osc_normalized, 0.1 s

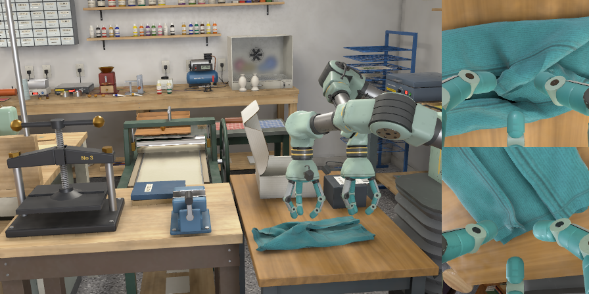R 376 0 67, 3 29 -96, -85 -50 -18, 38, tips 0 -27 146, 23 14 147, -23 13 147. L 542 18 77, 3 21 -98, 88 45 12, 41, tips 0 28 147, 25 -14 147, -25 -14 147. Base. Camera 852 1243 622, -7 -96 -27, -100 8 -3

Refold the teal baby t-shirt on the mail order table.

[0.025, -0.015, 0.050, -0.008, 0.001, -0.022, 0.57, 0.000, 0.000, 0.000, 0.000, 0.000, 0.000, 0.000, 0.000, 0.000, 0.020, 0.015, 0.042, -0.020, 0.006, -0.037, 0.57, 0.000, 0.000, 0.000, 0.000, 0.000, 0.000, 0.000, 0.000, 0.000, 0.000, 0.000, 0.000]
